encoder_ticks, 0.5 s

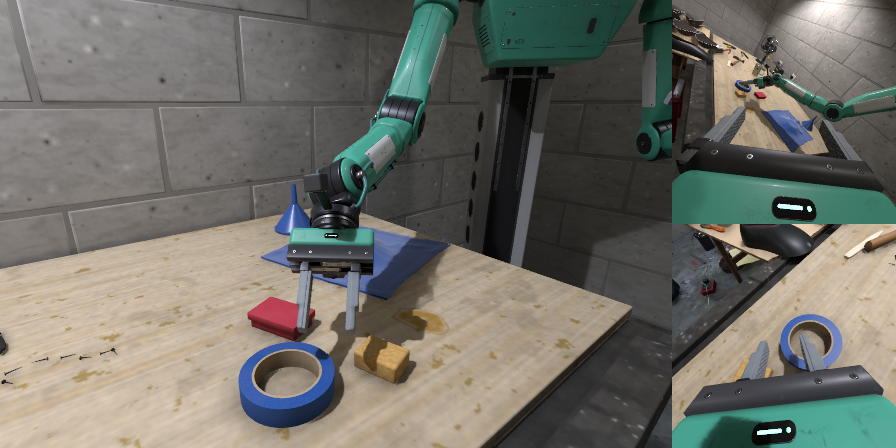R joints 27 14 8 52 -144 34 -34, 775 -434 77, 78 5 -63, 6 -100 -1, 46. L joints -4 12 1 111 94 -75 133, 473 116 307, 23 -97 -7, -88 -24 40, 110. Torso joints 637. Camera 1143 -364 323, -94 -15 -31, -15 99 -1
2352,2208,2134,2637,409,2431,1659,46,2002,2187,2063,3313,3115,1193,3556,110,637

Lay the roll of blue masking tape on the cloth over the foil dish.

2451,2210,2109,2409,564,2328,1482,46,2003,2187,2062,3313,3115,1193,3556,110,637
